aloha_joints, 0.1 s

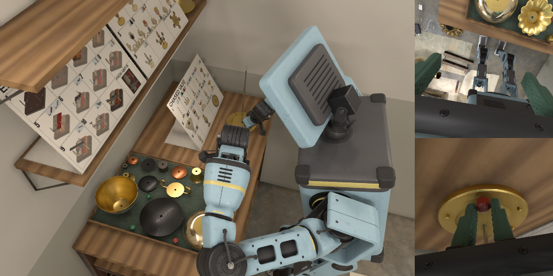R joints 64 81 -85 123 -144 67 102, 363 -454 36, 31 -29 -91, 67 74 0, 20. L joints 119 40 -66 122 117 -111 89, 327 164 410, 0 0 -100, 0 -100 0, 110. Torso joints 482. Base. Camera 235 755 1274, 18 -65 -74, -97 -26 -1
[2.073, 0.703, -1.155, 2.128, 2.043, -1.935, 1.552, 1.00, 1.122, 1.411, -1.481, 2.140, -2.517, 1.166, 1.772, 0.18, 0.482, 0.000, 0.000, 0.000]

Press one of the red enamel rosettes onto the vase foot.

[2.073, 0.703, -1.155, 2.128, 2.043, -1.935, 1.552, 1.00, 1.118, 1.408, -1.483, 2.135, -2.521, 1.163, 1.775, 0.00, 0.482, 0.000, 0.000, 0.000]
